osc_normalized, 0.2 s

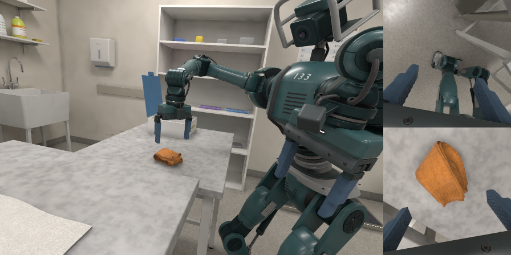R 465 -102 960, 0 -1 -100, -92 -40 0, 110. L 304 329 1016, 4 -17 -98, 17 -97 18, 80. Base. Camera 558 571 1177, -22 -94 -25, -97 21 9

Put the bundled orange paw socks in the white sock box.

[0.023, -0.027, -0.051, 0.000, 0.000, 0.000, -0.99, 0.000, 0.000, 0.000, 0.000, 0.000, 0.000, -0.46, 0.000, 0.000, 0.000]
